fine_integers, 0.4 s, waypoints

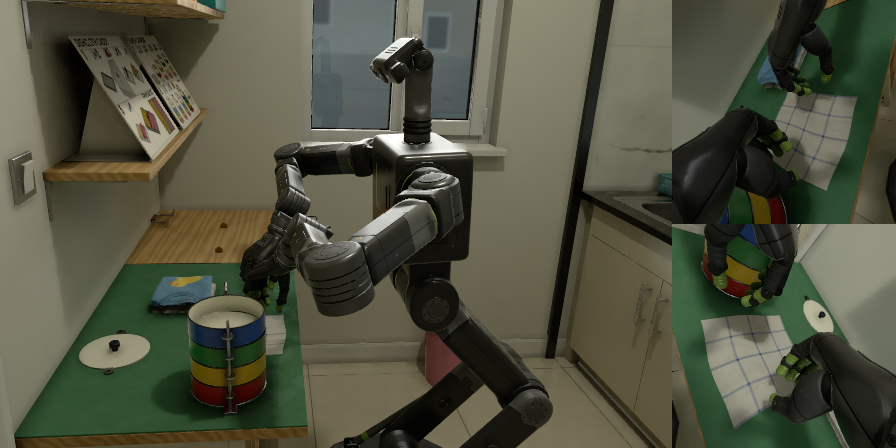R 359 -63 95, 0 0 -100, 80 59 0, 24, tips 15 27 124, 21 66 125, 4 67 125, -12 67 122, -27 69 110. L 344 78 117, 0 0 -100, -73 68 0, 24, tips 15 -27 125, 21 -66 125, 4 -66 126, -12 -67 122, -28 -69 109. Base. Camera 371 1274 700, -13 -94 -31, -99 13 3
35895,-6283,9546,-14123,-28022,-18,2409,1469,2735,12432,2068,6612,12502,361,6676,12517,-1230,6661,12181,-2733,6862,10952,34375,7759,11720,12598,-28769,-50,2393,1465,-2737,12482,2092,-6617,12534,411,-6644,12551,-1242,-6715,12165,-2770,-6916,10911,0,0,0

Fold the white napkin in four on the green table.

33867,-6641,7519,-12790,-28658,-9,2358,1493,2779,12440,2066,6596,12526,408,6626,12470,-1232,6655,12183,-2725,6897,10950,34504,7387,7782,12622,-28784,-18,2298,1474,-2740,12484,2090,-6635,12538,415,-6609,12570,-1245,-6720,12168,-2762,-6903,10909,6,37,2
